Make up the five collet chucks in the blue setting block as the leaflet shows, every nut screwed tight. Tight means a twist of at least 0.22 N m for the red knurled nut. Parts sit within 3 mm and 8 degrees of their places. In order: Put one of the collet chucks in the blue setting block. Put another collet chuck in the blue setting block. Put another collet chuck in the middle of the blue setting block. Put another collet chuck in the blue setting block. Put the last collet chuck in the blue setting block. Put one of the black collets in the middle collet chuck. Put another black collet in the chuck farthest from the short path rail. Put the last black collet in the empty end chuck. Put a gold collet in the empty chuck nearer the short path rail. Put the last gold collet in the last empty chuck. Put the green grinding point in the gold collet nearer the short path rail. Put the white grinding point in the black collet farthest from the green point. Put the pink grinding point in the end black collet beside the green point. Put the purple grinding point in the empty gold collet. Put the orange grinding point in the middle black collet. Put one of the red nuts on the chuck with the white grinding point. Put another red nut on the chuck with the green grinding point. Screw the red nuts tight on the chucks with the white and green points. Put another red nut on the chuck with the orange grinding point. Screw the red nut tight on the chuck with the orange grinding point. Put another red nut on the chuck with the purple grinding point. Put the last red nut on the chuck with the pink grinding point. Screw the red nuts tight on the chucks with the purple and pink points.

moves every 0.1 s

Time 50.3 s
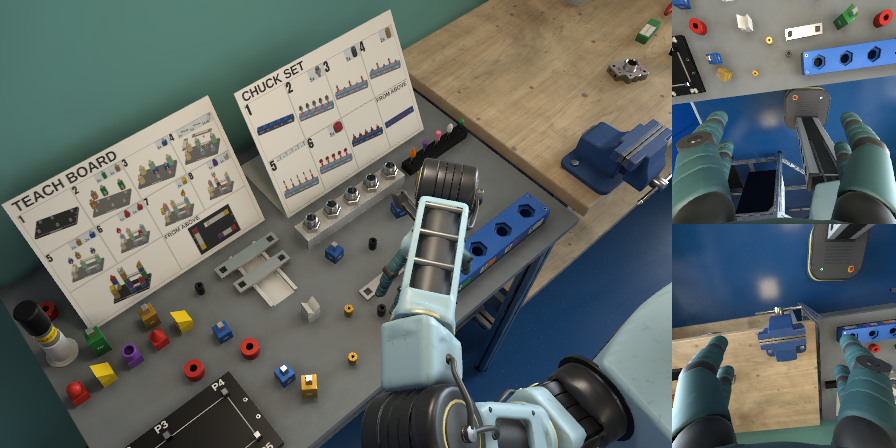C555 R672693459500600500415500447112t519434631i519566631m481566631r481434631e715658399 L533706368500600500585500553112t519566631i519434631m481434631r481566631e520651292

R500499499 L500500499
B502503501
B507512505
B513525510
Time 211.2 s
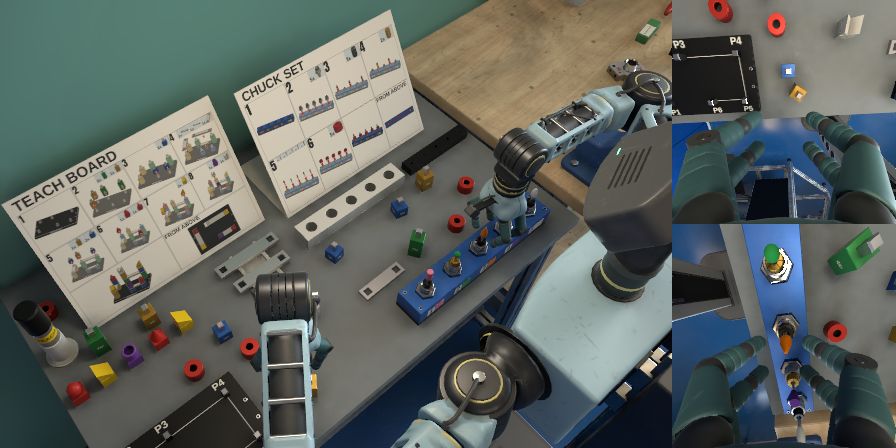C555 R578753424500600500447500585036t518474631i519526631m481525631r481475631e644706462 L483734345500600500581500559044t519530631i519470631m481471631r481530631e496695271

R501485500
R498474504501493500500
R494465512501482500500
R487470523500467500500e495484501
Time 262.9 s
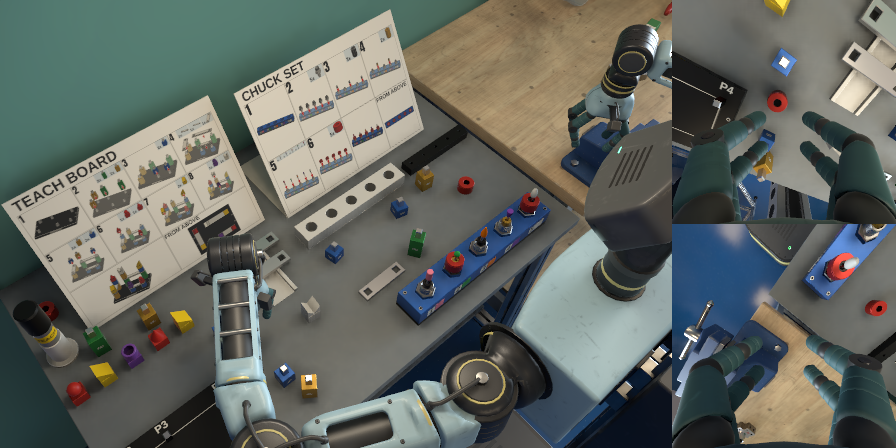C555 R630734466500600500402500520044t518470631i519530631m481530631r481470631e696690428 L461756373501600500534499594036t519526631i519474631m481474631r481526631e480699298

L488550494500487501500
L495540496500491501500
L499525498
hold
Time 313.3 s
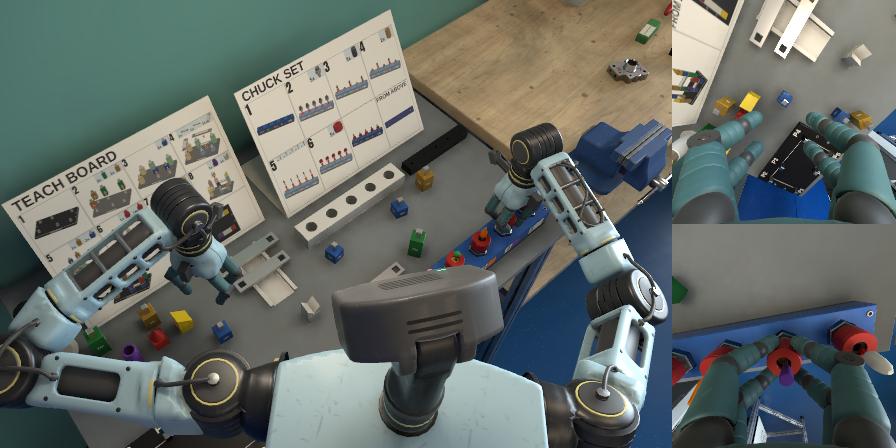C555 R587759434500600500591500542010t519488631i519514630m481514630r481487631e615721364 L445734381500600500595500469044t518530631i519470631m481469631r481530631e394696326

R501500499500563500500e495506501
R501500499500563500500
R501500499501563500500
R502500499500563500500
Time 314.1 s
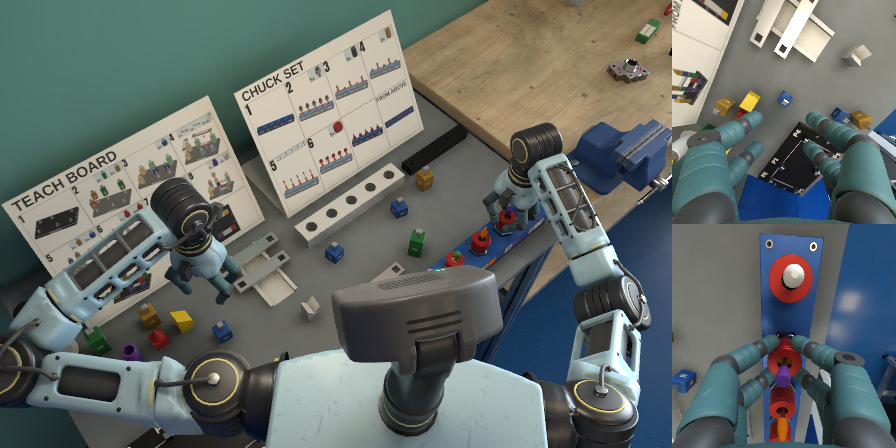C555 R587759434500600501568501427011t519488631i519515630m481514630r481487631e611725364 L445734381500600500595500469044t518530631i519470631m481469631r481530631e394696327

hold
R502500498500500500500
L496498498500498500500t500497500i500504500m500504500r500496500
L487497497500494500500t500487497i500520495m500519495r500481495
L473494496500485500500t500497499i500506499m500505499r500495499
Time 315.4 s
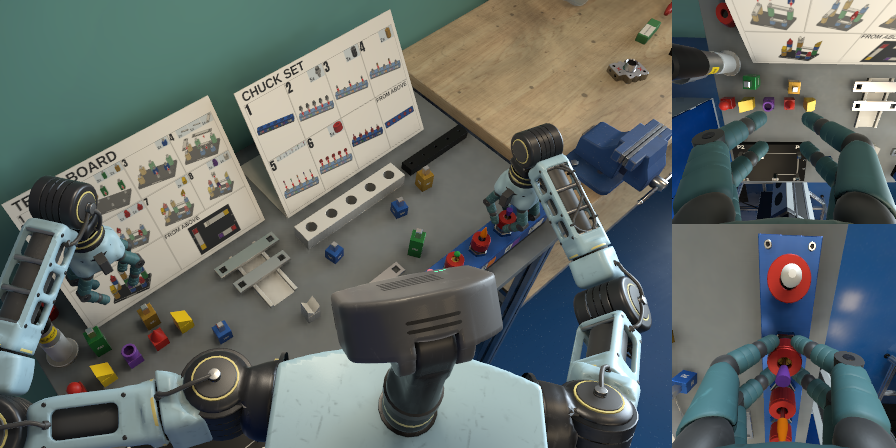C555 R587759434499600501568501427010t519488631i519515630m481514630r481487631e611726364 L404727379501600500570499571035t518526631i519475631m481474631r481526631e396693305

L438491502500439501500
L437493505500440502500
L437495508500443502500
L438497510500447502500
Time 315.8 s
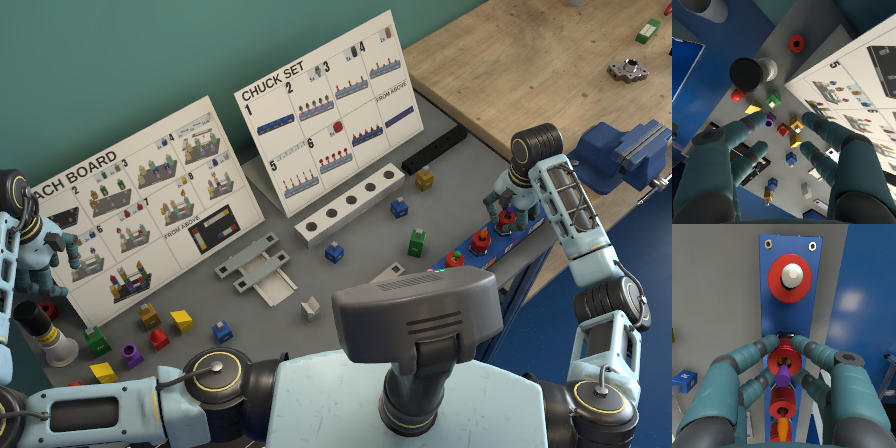C555 R587759434500600501568501427010t519488631i519515630m481514630r481487631e611725364 L381725381501600500504500600035t518526631i519475631m481474631r481526631e395690308

L439498513500451502500
L441502515500459502500
L445507516500469502500
L456512515500480502500
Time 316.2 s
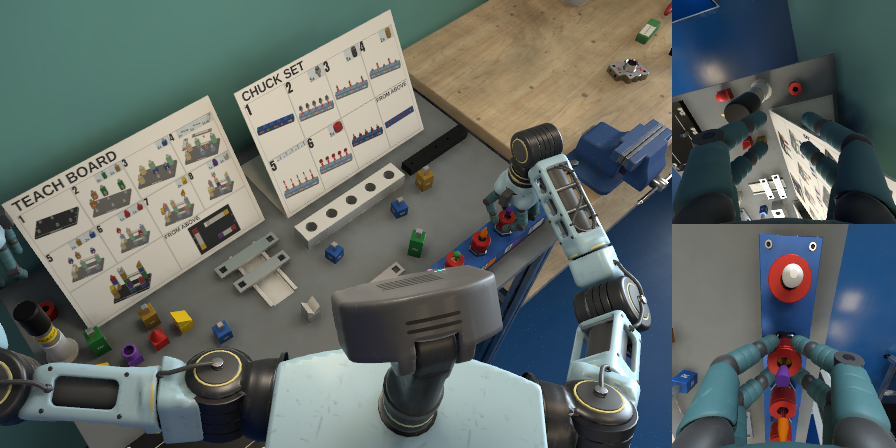C555 R587759434500600501568501427010t519488631i519515630m481514630r481487631e611725364 L360725386501600500454501589035t518526631i519475631m481474631r481526631e394692322

L470516512
L484514508500496502500
hold
hold
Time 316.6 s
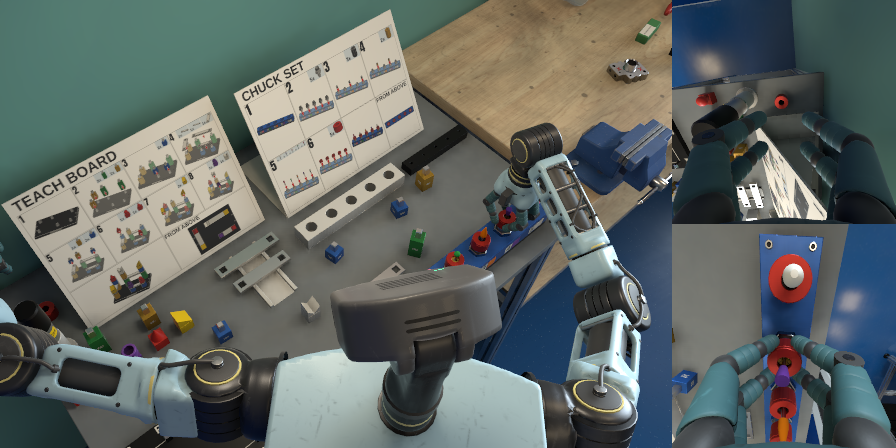C555 R587759434500600501568501427010t519488631i519515630m481514630r481487631e611725364 L351730390501600500446501584035t518526631i519475631m481474631r481526631e395695330

hold
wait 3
L502499499
hold
hold
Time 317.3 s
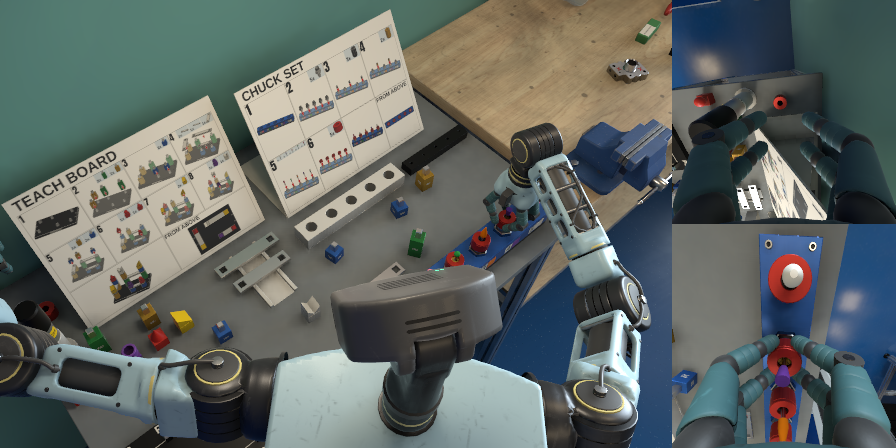C555 R587759434500600501568501427010t519488631i519515630m481514630r481487631e611725364 L351730390500600500446500584035t518526631i519475631m481474631r481526631e395695330

Rt499506498i501488494m501487495r501509496 L502498499
hold
hold
L502508498
L503518498
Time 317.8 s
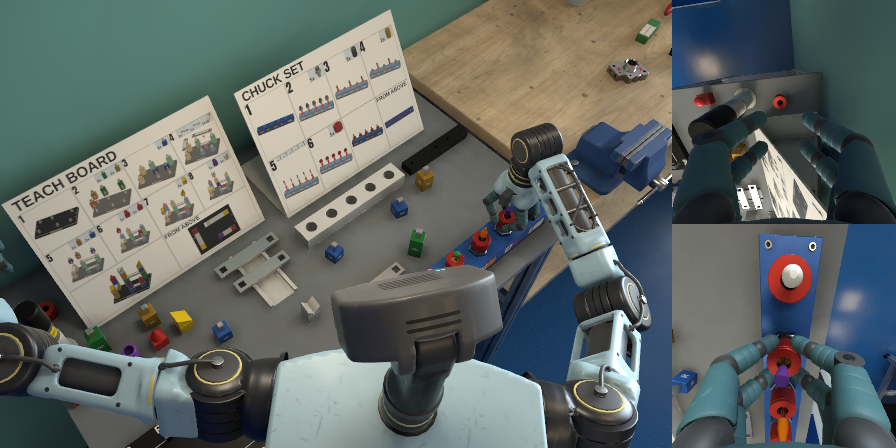C555 R587759434500600501568501427010t519488631i519514630m481514630r481486630e611725364 L352731391500600500446500584035t518526631i519475631m481474631r481526631e395695330

L504530498
L505536499
L505540498
L505541498
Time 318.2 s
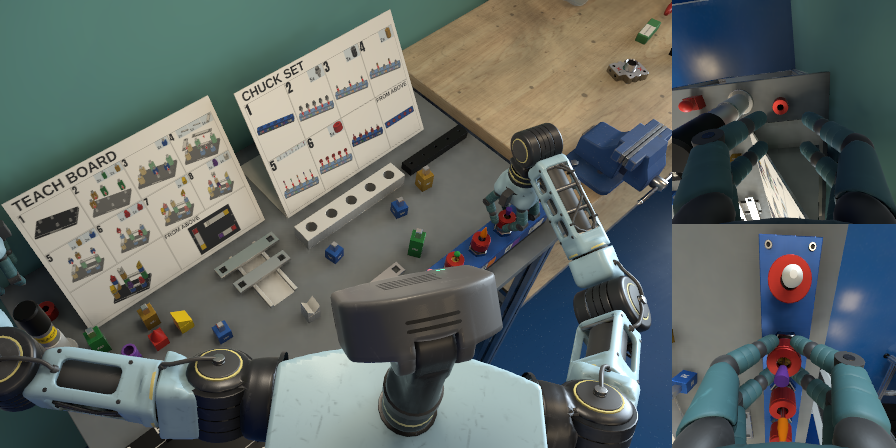C555 R587759434500600501568501427010t519488631i519514630m481514630r481486630e611725364 L353743391500600499446500584035t518526631i519474631m481474631r481526631e394694326

L505541498
L506540499
L506537500501500500500
L506532500
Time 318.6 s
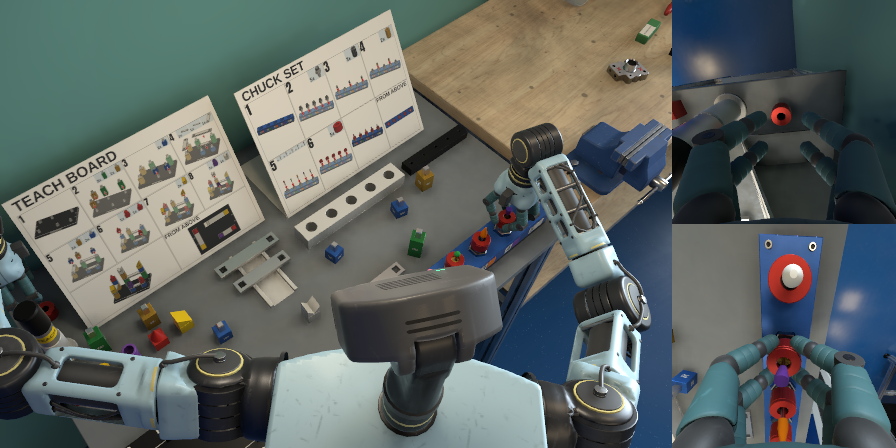C555 R587759434500600501568501427010t519488631i519514630m481514630r481486630e611725364 L354758391500600500446500584035t518526631i519474631m481474631r481526631e394694325

L506526500
L506522499
L505518499
L505515499
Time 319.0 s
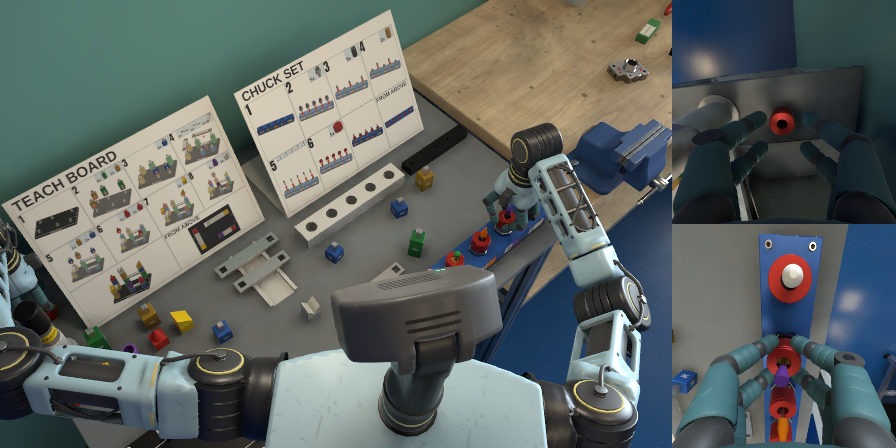C555 R587759434500600501568501427010t519488631i519514630m481514630r481486630e611725364 L356767391500600500446500584035t518526631i519474631m481474631r481526631e394695326

L504510499
hold
L501500499
hold
Ri501488495m501488495r501509497
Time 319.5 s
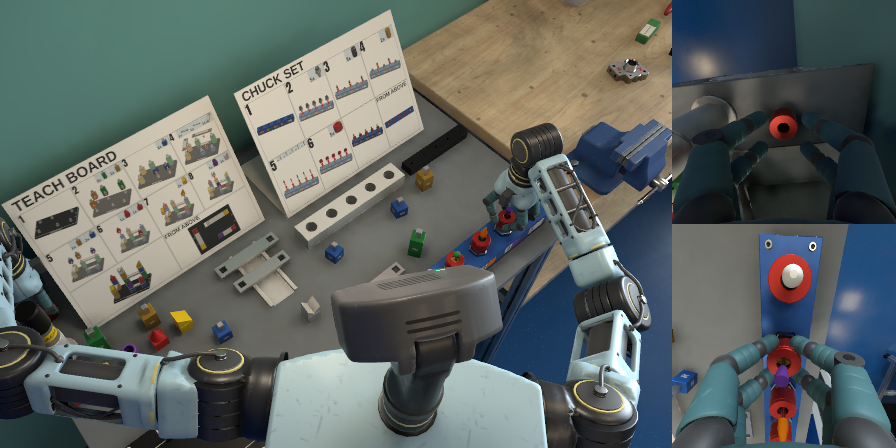C555 R587759434500600501568501427010t519488631i519514630m481514630r481486630e611725364 L357770391500600500446500584035t518526631i519474631m481474631r481526631e394695326

L501499499t500495500i500505500m500504500r500496500
L502504500
L503511500t500495500i500505500r500496500
L503515500t500495500i500505500m500504500r500496500
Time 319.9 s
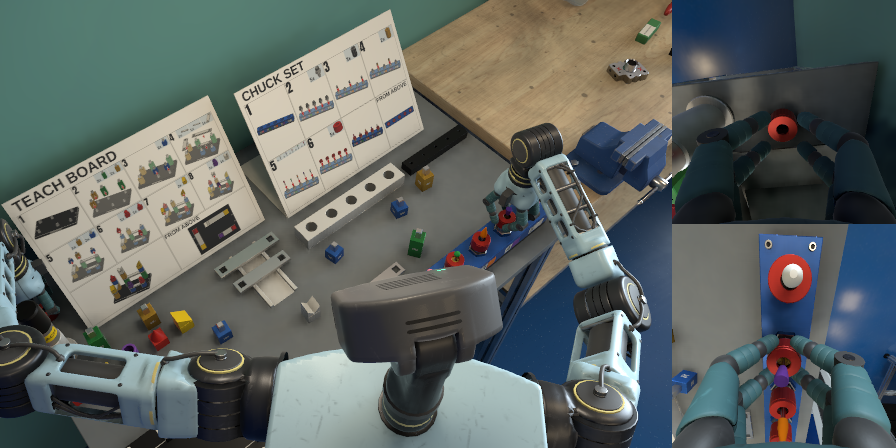C555 R587759434500600501568501427010t519488631i519514630m481514630r481486630e611725364 L357772391500600500446500584025t518521631i519479631m481478631r481522631e394696327

L502515499t500495500i500505500m500504500r500496500
L501510499t500495500i500505500r500496500
Lt500495500i500505500m500504501r500496501
Lt500495500i500505500m500504501r500496501
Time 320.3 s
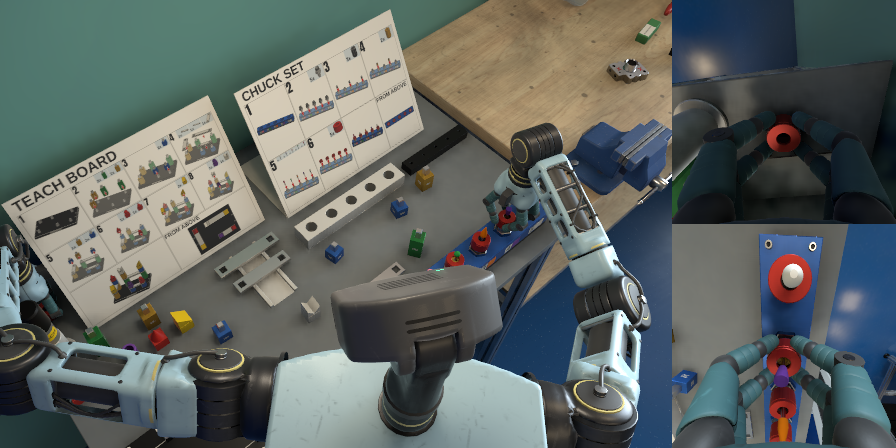C555 R587759434500600501568501427010t519488631i519514630m481514630r481486630e611725364 L357776391500600500446500584015t518515631i519484631m481482631r481518631e394697328

Lt500499500i500500501m500499500r500496500
Lt500498499i500501499m500502499r500498499
Lt500495498i500506498m500507498r500494498
Lt500492497i500512495m500513496r500490496
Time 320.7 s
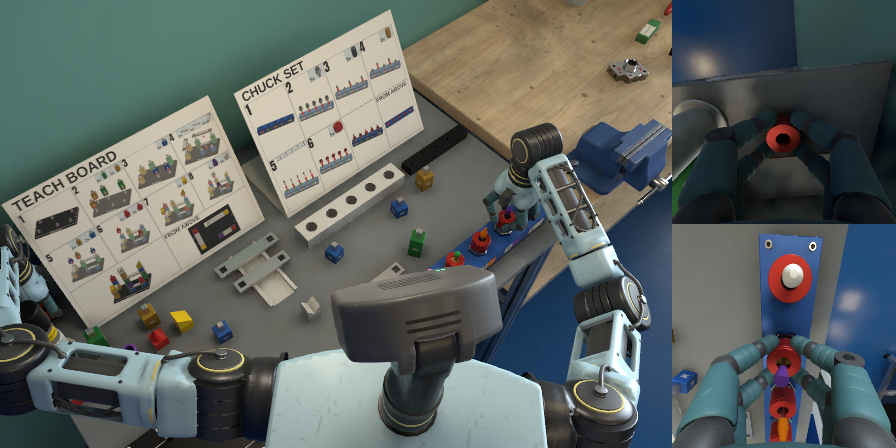C555 R587759434500600501568501427010t519488631i519514630m481514630r481486630e611725364 L357776391500600500446500584012t518513631i519485631m481482631r481517631e394697328

Ri501488495m501488495r501509497 Lt500494498i500510496m500511497r500491497
Ri501488495m501488495r501509497
Ri501488495m501488495r501509497 Li500506498r500491497
Ri501488495m501488495r501509497
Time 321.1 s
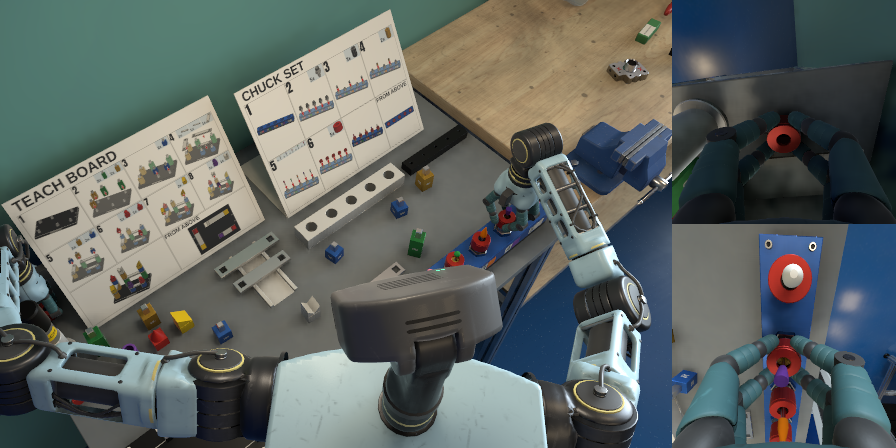C555 R587759434500600501568501427010t519488631i519514630m481514630r481486630e611725364 L357776391500600500446500584007t519511630i519488630m481483631r481516631e394697328

Ri501489495m501488495r501509497 Li500506498m500509497
Ri501489495m501488495r501509497 L501498499
Ri501488495m501488495r501509497 L500491498
Ri501488495m501488495r501509497 L498483498
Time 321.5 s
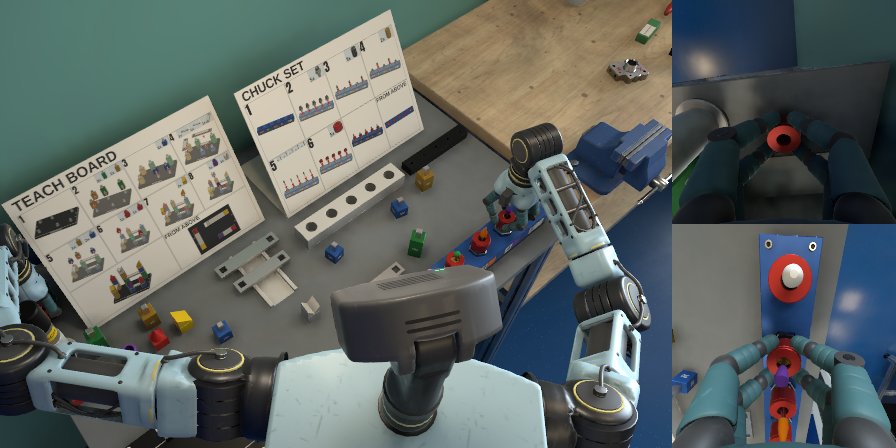C555 R587759434500600501568501427010t519488631i519514630m481514630r481486630e611725364 L357775391500600500446500584006t519510630i519489630m481483631r481516631e394697328

Rt499507498i501488495m501488495r501509497 L496476497
Ri501489495m501488495r501509497 L496473497
Ri501489495m501488495r501509497 L495468496
Ri501489495m501488495r501509497 L496463497
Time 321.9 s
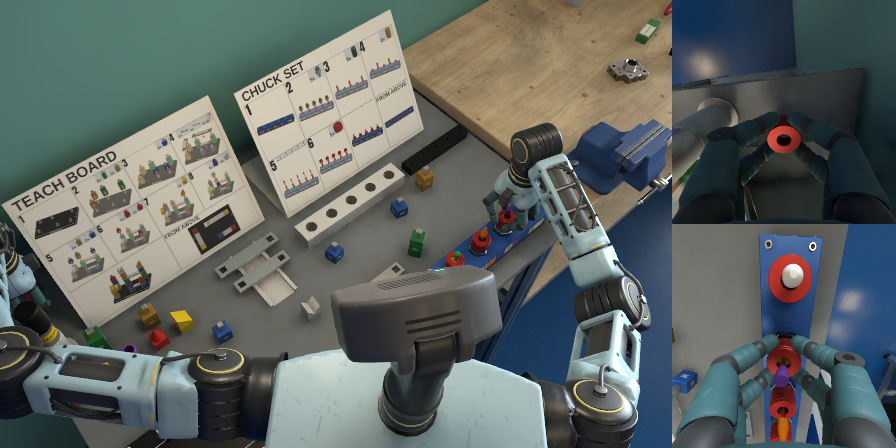C555 R587759434500600501568501427010t519488631i519514630m481514630r481486630e611725364 L355765391500600500446500584006t519511630i519488630m481484631r481516631e394695326

Ri501488495m501488495r501509497 L496456497e499499497
Ri501488495m501488495r501509497 L497452497t500495498i500508497m500510496r500489496
Ri501489495m501488495r501509497 L498450498i500509496m500512495r500488495
Ri501489495m501488495r502509497 L499450498t499494497i500510496r500487495
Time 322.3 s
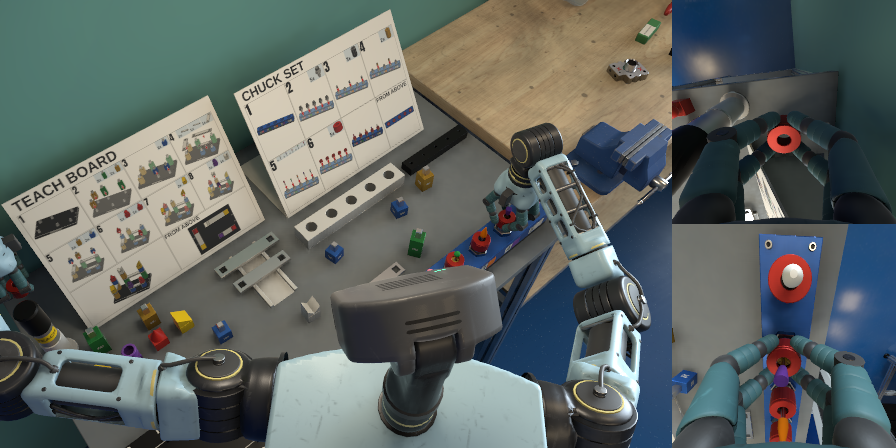C555 R587759434500600501568501427010t519487631i519514630m481514630r481486630e611725364 L353748390500600501446499584006t519511630i519489630m481484631r481516631e394694324

Ri501489495m501488495r502509497 L500449498
Ri501489495m501488495r502509497 L501449498
Ri501488495m502488495r502509497 L504450499
Ri501489495m502488495r502509497 L510453499
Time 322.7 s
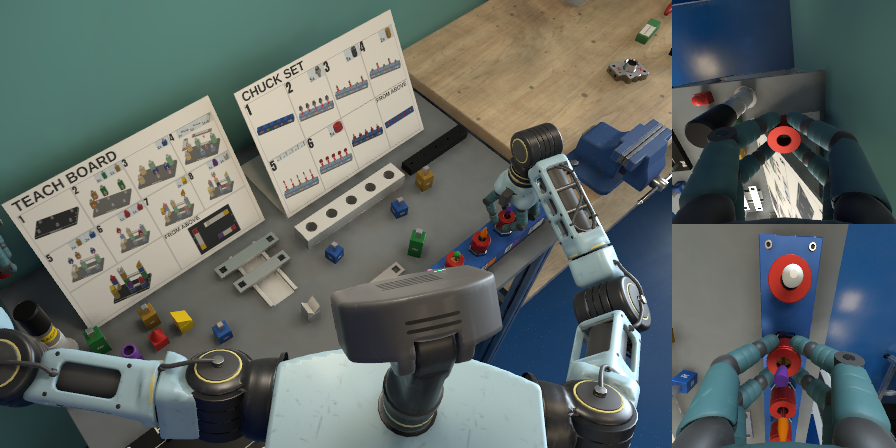C555 R587759434500600501568501427010t519487631i519514630m481514630r481486630e611725364 L353730390500600501446499584006t519510630i519489630m481484631r481516631e394694327

Ri501489495m502488495r502509497 L523463500
Ri501489495m502488495r502509497 L536474500
Ri501488495m502488495r502509497 L548487501
Ri501488495m502488495r502509497 L556497501e499497481
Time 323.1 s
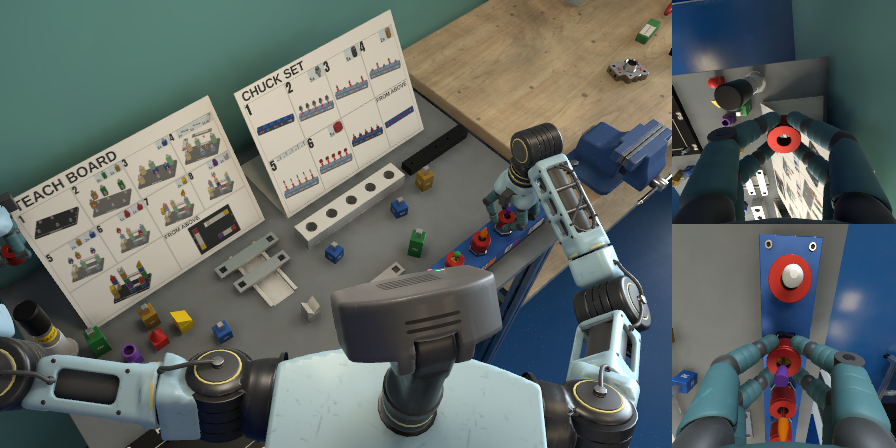C555 R587759434500600501568501427010t519487631i519514630m481514630r481486630e611725364 L366722391499600500446499584006t519510630i519489630m481484631r481516631e394692324

Ri501489495m502488495r502509497 L563503501
Ri501489495m502488495r502509497 L567504502500498499500
Ri501489495m502488495r502509497 L570505502499497498500
Rt498507497i501489495m502488495r502509497 L571505501499496498500
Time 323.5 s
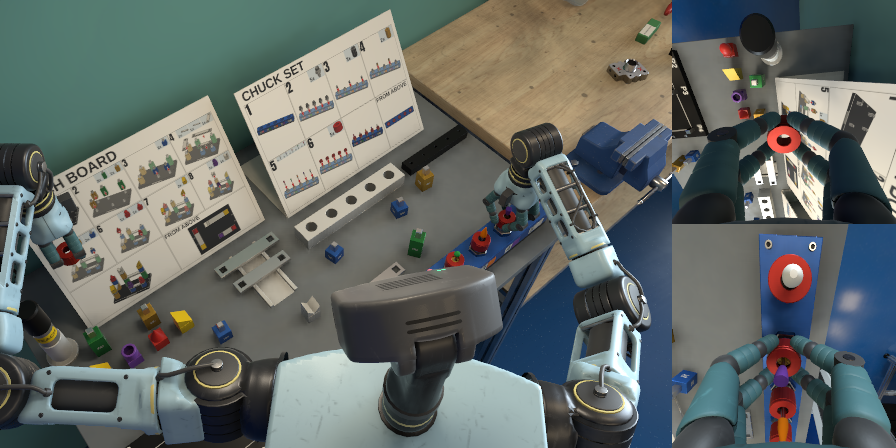C555 R587759434500600501568501427010t519487631i519514630m481514630r481486630e611725364 L389723391498600500444499583006t519510630i519489630m481484631r481516631e394691318

Ri501489495m502488495r502509497 L571505502500495498500
Ri501489495m502488495r502509497 L571505502500495498500
Ri501489495m502488495r502509497 L571505502500494498500
Ri501489495m502488495r502509497 L571505501500494498500
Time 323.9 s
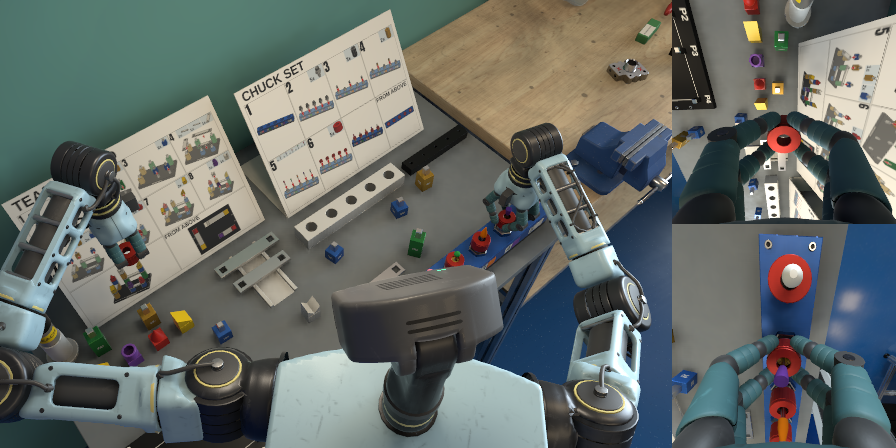C555 R587759434500600501568501427010t519487631i519514630m481514630r481486630e611725364 L413725392499600500438499578006t519510630i519489630m481484631r481516631e394692320

Ri501489495m502488494r502509497 L571505501500494499500
Ri501489495m502488494r502509497 L571505501499494499500
Ri501489495m502488494r502509497 L571505502499493498500
Ri501489495m502488495r502509497 L571506502500493498500
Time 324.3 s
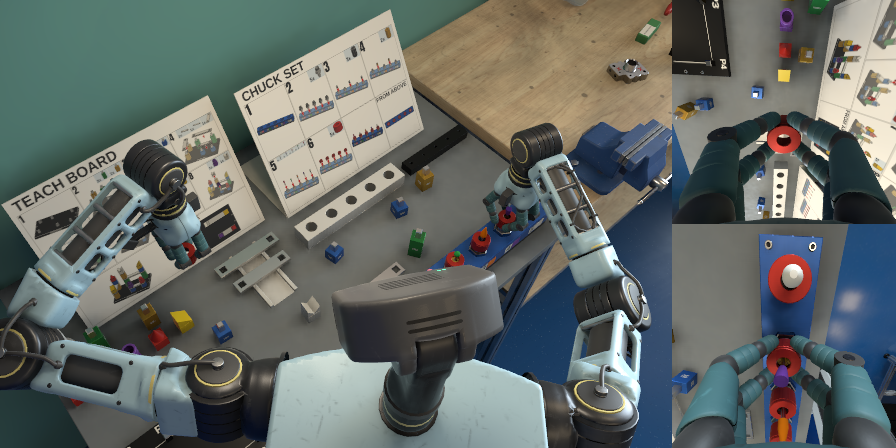C555 R587759434500600501568501427010t519487631i519514630m481514630r481486630e611725364 L438727393499600500432499573006t519510630i519489630m481484631r481516631e395695332

Ri501489495m502488495r502509497 L571505502500493498500e514515554
Ri501489495m502488495r502509497 L571505501500493499500e520512557
Ri501489495m502488495r502509497 L571505501500493499500e528510559
Ri501489495m502488495r502509497 L571505501500493499500e533506558
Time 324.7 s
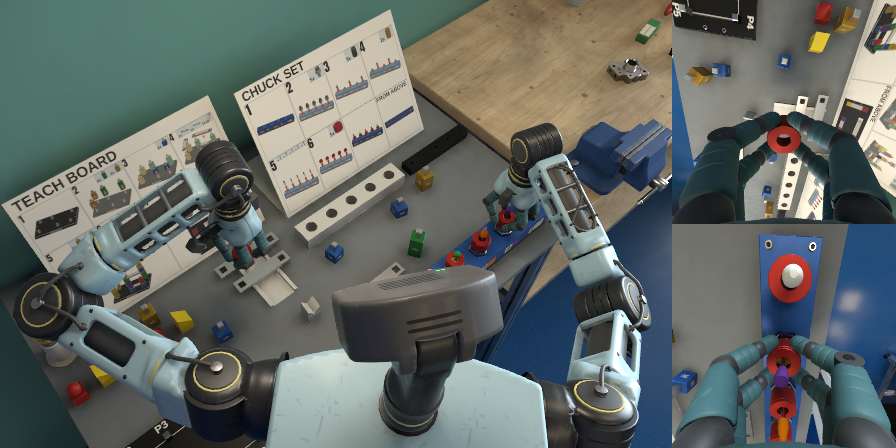C555 R587759434500600501568501427010t519487631i519514630m481514630r481486630e611725364 L462729394499600500426499567006t519510630i519489630m481484631r481516631e402700352

Ri501489495m502488495r502509497 L572505501500493499500e535497554
Ri501489495m502488495r501509497 L571505501500492499500e538487550
Ri501489495m502488495r501509497e499498502 L571505501500493499500e543481545
Ri501489495m502488495r501509497 L571505501500493499500e548479542
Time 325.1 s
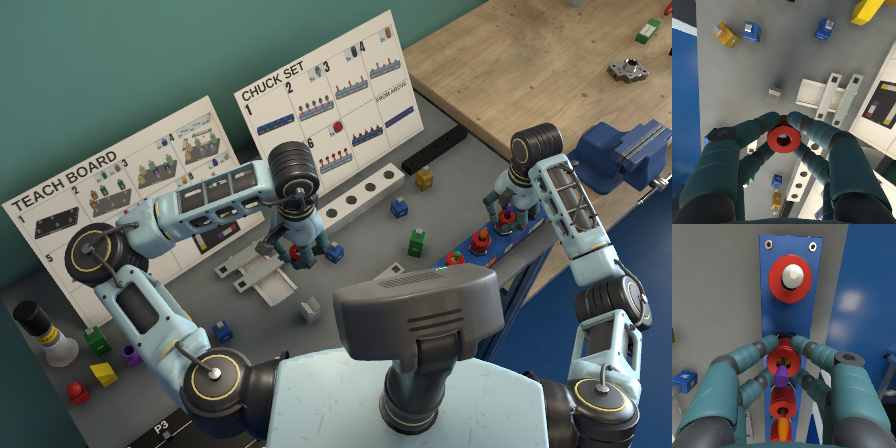C555 R587759434500600501568501427010t519487631i519514630m481514630r481486630e611725364 L487731395499600500420499560006t519510630i519489630m481484631r481516631e416697370

Ri501489495m502488495r501509497 L571505501500493499500
Ri501489495m502488495r501509497 L570505501500493498500
Ri501489495m502488495r501509497 L570505501500494498500
Ri501489495m502488495r501509497 L570505500501494498500
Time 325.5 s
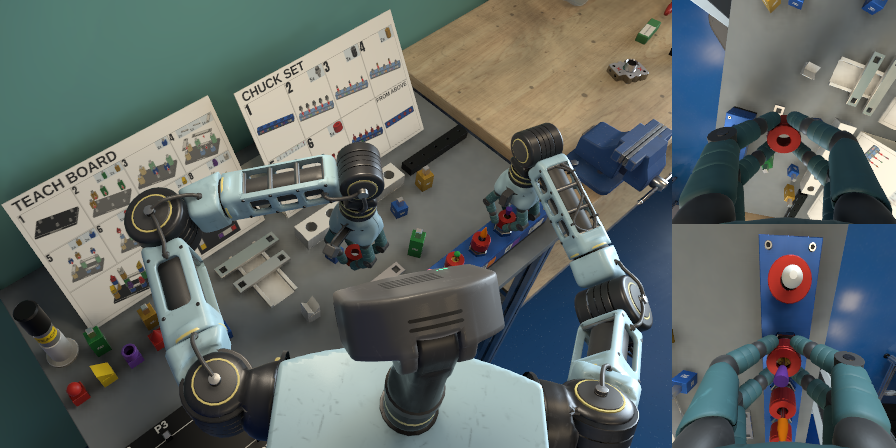C555 R587759434500600501568501427010t519487631i519514630m481514630r481486630e611725364 L511732396499600499415499553006t519510630i519489630m481484631r481516631e435693383

Ri501489495m502488495r501509497 L570505500501495499500
Ri501489495m502488495r501509497 L570507501501495499500
Ri501489495m502488495r501509497 L567512501500496499500
Rt499508497i501489495m502488495r501509497 L560518500501496499500
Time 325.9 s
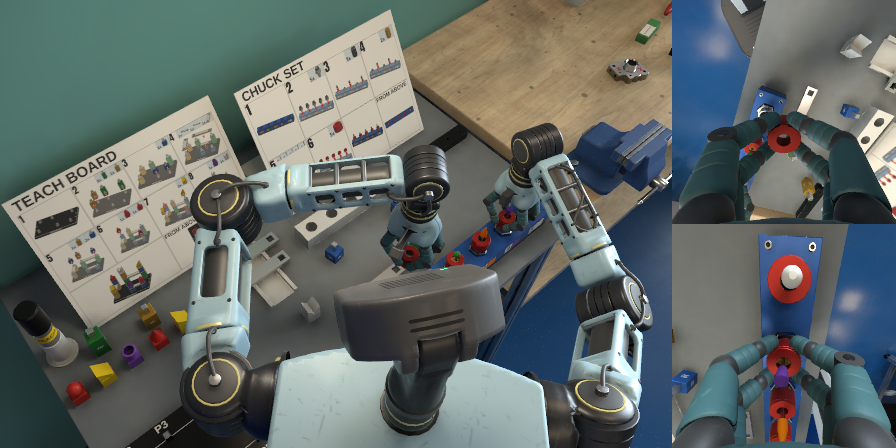C555 R588759434499600501568501427011t519487631i519514630m481514630r481486630e611725364 L535735397498600499412499548006t519510630i519489630m481484631r481516631e458692388

Ri501489495m501488495r501509497 L543523499
Ri501489495m501488495r501509497 L525524498501498498500
Ri501489495m501488495r501509497 L510517498
Ri501489495m501488495r501509497 L503509499
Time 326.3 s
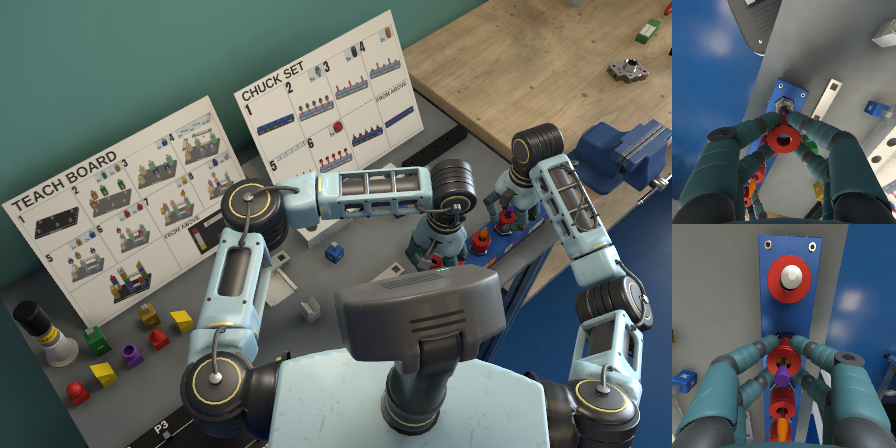C555 R588759434499600501568501427010t519487631i519514630m481514630r481486630e611725364 L544743397499600500411499546006t519510630i519489630m481484631r481516631e469695388

Ri501489495m501488495r501509497 Lt499496498i500508497m500510496r500489496
Ri501489495m501488495r501509497
Ri501489495m501488495r501509497
Ri501489495m501488495r501509497
Ri501489495m501488495r501509497
Ri501489495m501488495r501509497 L499500498
Ri501489495m501488495r501509497 L498500498
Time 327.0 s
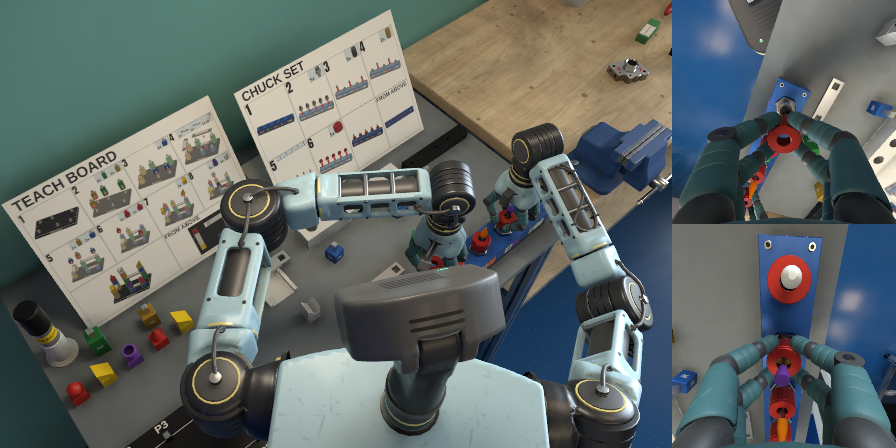C555 R588759434499600501568501427010t519487631i519514630m481514630r481486630e611725364 L544743397500600500411500546006t519511629i519489630m481484631r481516631e469695388

Ri501489495m501488495r501509497
Ri501489495m501488495r501509497
Ri501489495m501488495r501509497
Ri501489495m501488495r501509497
Ri501489495m501488495r501509497
Ri501489495m501488495r501509497 L499501499
Ri501489495m501488495r501509497 L499503499
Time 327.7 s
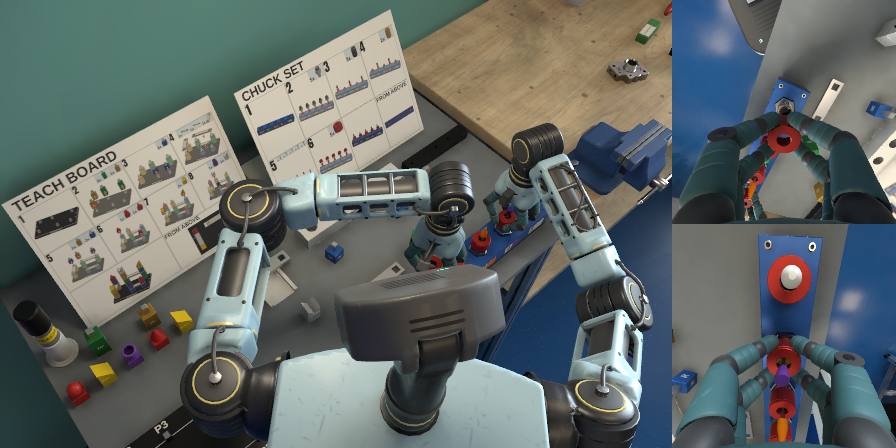C555 R588759434499600501568501427010t519487631i519514630m481514630r481486630e612725364 L544743397500600500411500546006t519511629i519489630m481484631r481516631e468695388

Ri501489495m501488495r501509497 L498509500
Ri501489495m501488495r501509497 L499516500
Ri501489495m501488495r501509497 L499522499
Ri501489495m501488495r501509497 L500523499t500497499i500506498m500508497r500491497
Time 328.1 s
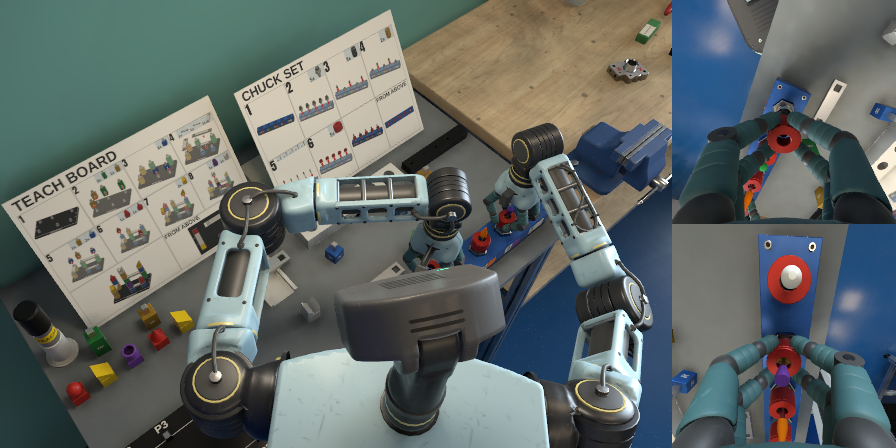C555 R588759434499600501568501427010t519487631i519514630m481514630r481486630e612725364 L544748397500600500411500546006t519511629i519489630m481484631r481516631e468698388

Ri501489495m501488495r501509497 L499522498
Ri501489495m501488495r501509497 L500518499
Ri501489495m501488495r501509497 L499515499
Ri501489495m501488495r501509497 L500512499
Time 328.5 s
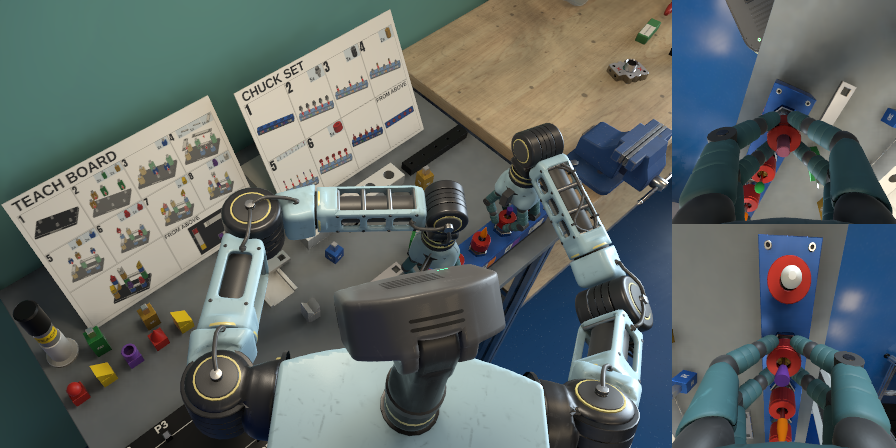C555 R588759434499600501568501427010t519487631i519514630m481514630r481486630e612725364 L543756397500600500411500546006t519511630i519488630m481484631r481516631e468701388

Ri501489495m501488495r501509497 L500509499
Ri501489495m501488495r501509497 L500506499
Ri501489495m501488495r501509497
Ri501489495m501488495r501509497 L499501498
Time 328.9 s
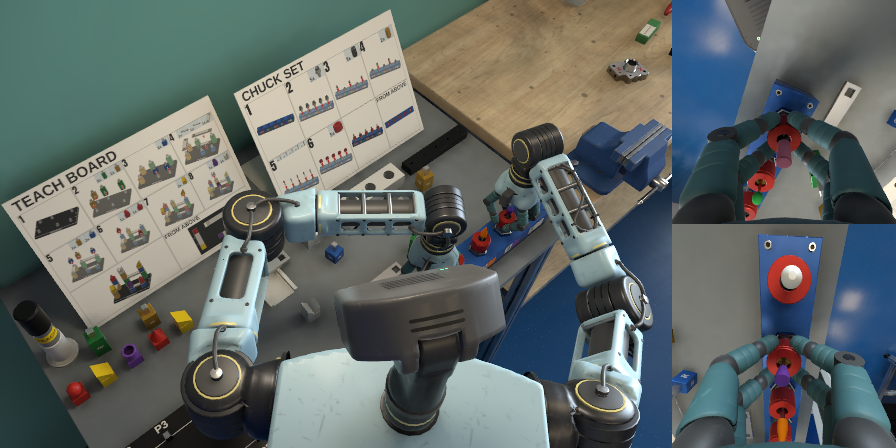C555 R588759434499600501568501427010t519487631i519514630m481514630r481486630e612725364 L544759397500600500411500546007t519511630i519488630m481484631r481516631e468702388

Ri501489495m501488495r501509497
Ri501489495m501488495r501509497
Ri501489495m501488495r501509497 Lt499496499i500507497m500510497r500490496
Ri501489495m501488495r501509497 Lt499495498i500509496m500511496r500489495
Ri501489495m501488495r501509497 L499500498500510500500t499494498i500510496m500512496r500487495
Ri501489495m501488495r501509497 L499500499500531500500
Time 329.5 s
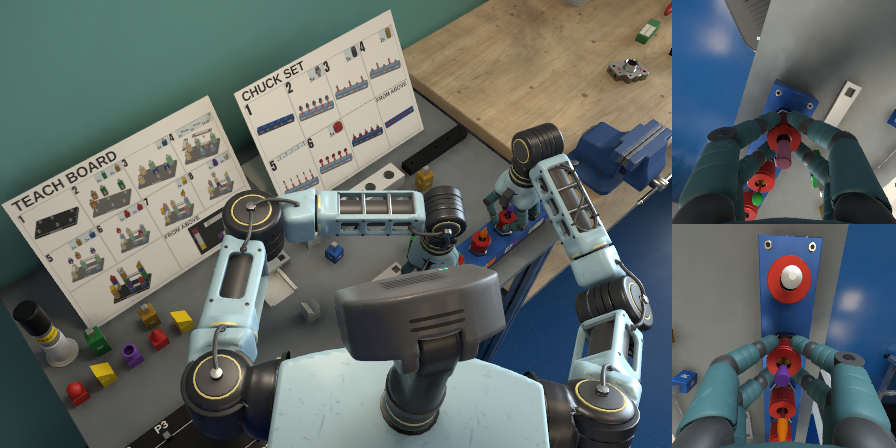C555 R588759434499600501568501427010t519487631i519514630m481514630r481486630e612725364 L544759397500600500412500548006t519510630i519489630m481484630r481516630e467702388

Ri501489495m501488495r501509497 L499500499500550500500
Ri501489495m501488495r501509497 L499500499500561500500
Ri501489495m501488495r501509497 L499500499500564500500
Ri501489495m501488495r501509497 L499500499500564500500
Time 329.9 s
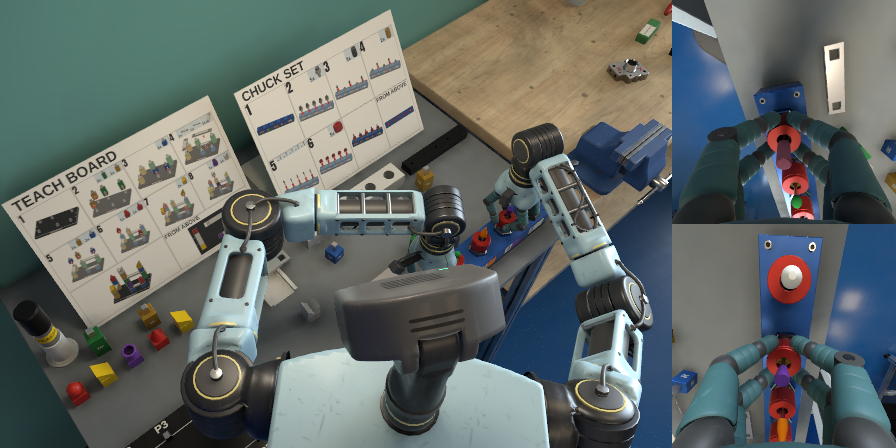C555 R588759434499600501568501427010t519487631i519514630m481514630r481486630e612725364 L543759397500600500462500592005t519510630i519489630m481484630r481516631e467702388

Ri501489495m501488495r501509497 L499500499500564500500
Ri501489495m501488495r501509497 L500500499501564500500
Ri501489495m501488495r501509497 L500500499501565500500
Ri501489495m501488495r501509497 L500500499501565500500
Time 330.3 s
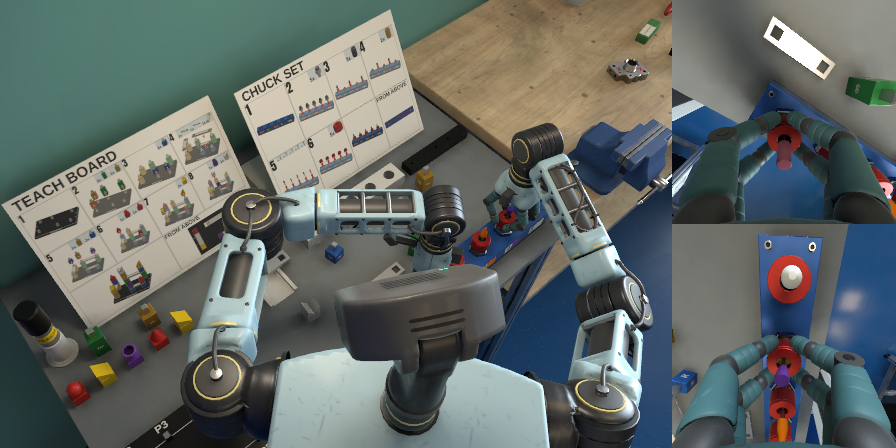C555 R588759434499600501568501427010t519487631i519514630m481514630r481486630e612725364 L543759397500600500539500592005t519510630i519489630m481484630r481516631e467701388

Ri501489495m501488495r501509497 L500500499500565500500
Ri501489495m501488495r501509497 L500500499500564500500
Ri501489495m501488495r501509497 L501500499500564500500
Ri501489495m501488495r501509497 L501500499500564500500
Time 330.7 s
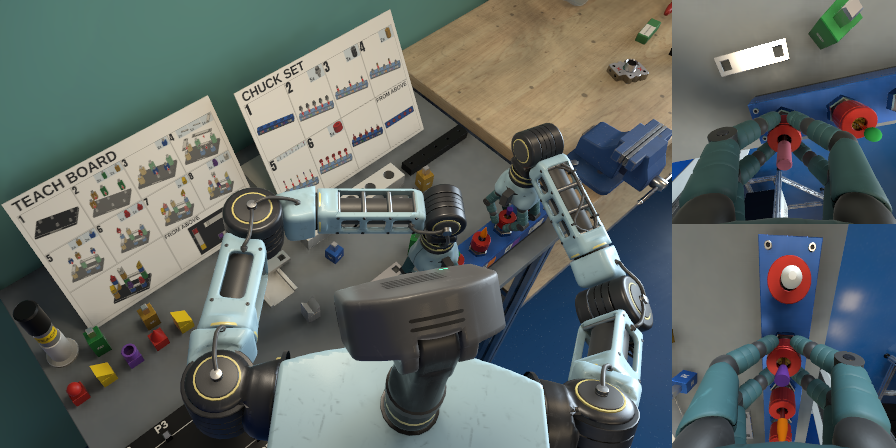C555 R588759434499600501568501427010t519487631i519514630m481514630r481486630e612725364 L544759398500600500593500537005t519510630i519489630m481484630r481516631e468701388

Ri501489495m501488495r501509497 L501500498501565500500
Ri501489495m501488495r501509497 L500500498501565500500
Ri501489495m501488495r501509497 L500500498500565499500
Ri501489495m501488495r501509497 L500500498500564500500
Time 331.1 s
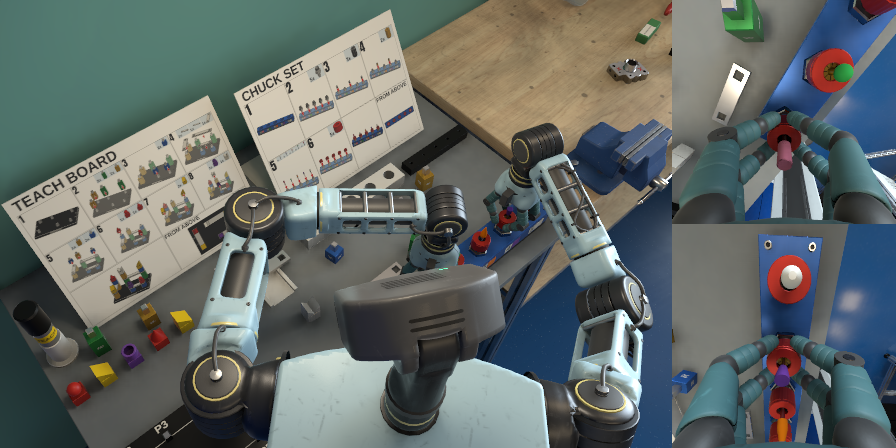C555 R588759434499600501568501427010t519487631i519514630m481514630r481486630e612725364 L544759398500600500591500459005t519510630i519489630m481484631r481516631e468700388

Ri501489495m501488495r501509497 L500500498500564500500
Ri501489495m501488495r501509497 L500500497500564500500
Ri501489495m501488495r501509497 L500500497500564500500
Rm501488495r501509497 L500500497500564500500
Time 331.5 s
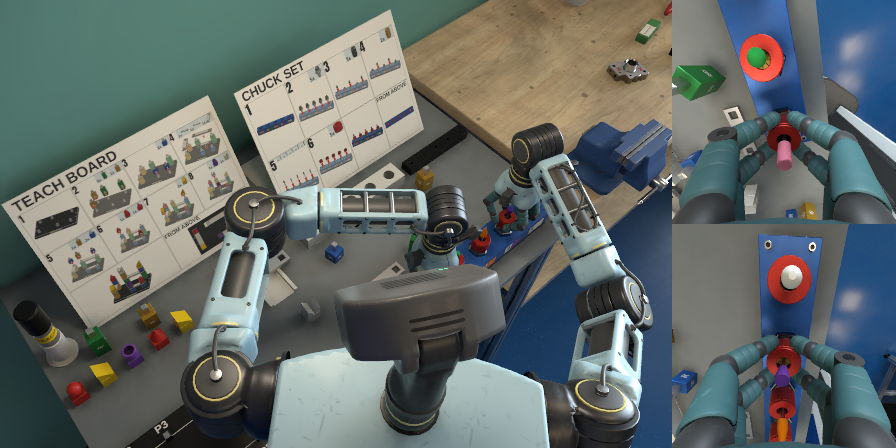C555 R588759434499600501568501427010t519487631i519514630m481514630r481486630e612725364 L544759397500600500535500406005t519510630i519489630m481484631r481516631e468700388

Rm501488495r501509497 L499500497500565500500
Rm501488495r501509497 L499500497500565500500
Rm501488495r501509497 L499500498499564500500
Rm501488495r501509497 L499500498499564500500
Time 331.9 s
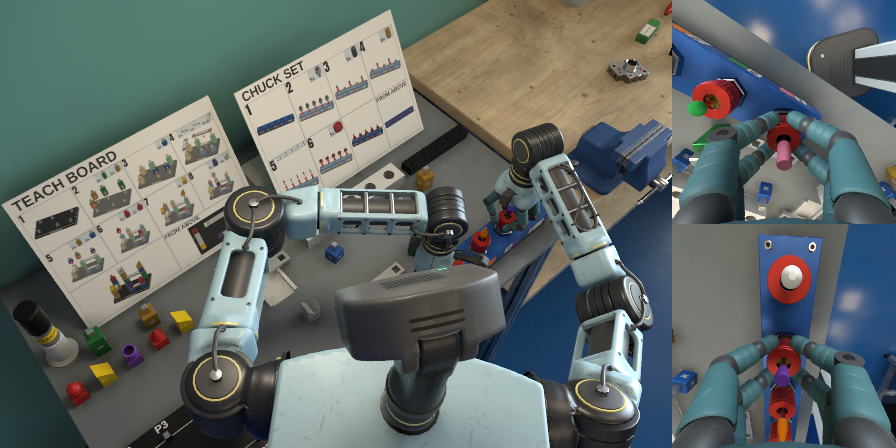C555 R588759434499600501568501427010t519487631i519514630m481514630r481486630e612725364 L544759397500600501457500410005t519510630i519489630m481484631r481516631e468700388

Rm501488495r501509497 L499500498499564500500
Rm501488495r501509497 L499500498500564500500
Rm501488495r501509497 L499500498500554500500
Rm501488495r501509497 L499500498500534500500
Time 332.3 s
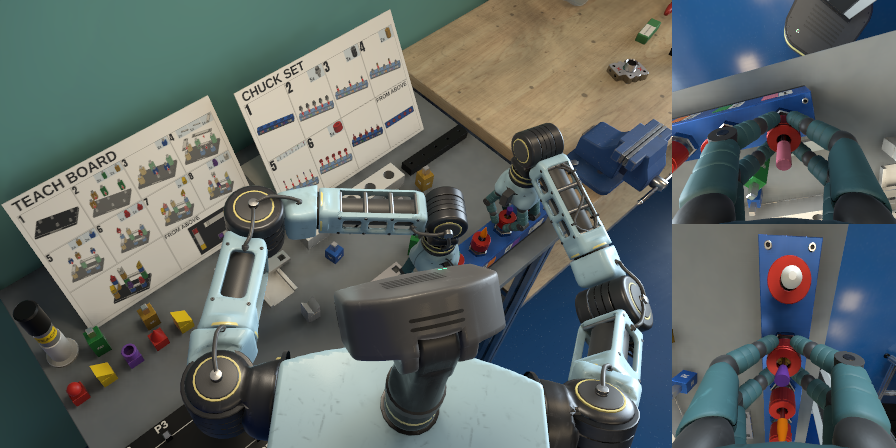C555 R588759434499600501568501427010t519487631i519514630m481514630r481486630e612725364 L544759397500600500406500465005t519510630i519489630m481484631r481516631e468700388

Rm501488495r501509497
Rm501488495r501509497
Rm501488495r501509497
Rm501488495r501509497
R501499498t499504499i500494498m501493498r501505499 L499500499t499496498i500508496m500511496r500489496
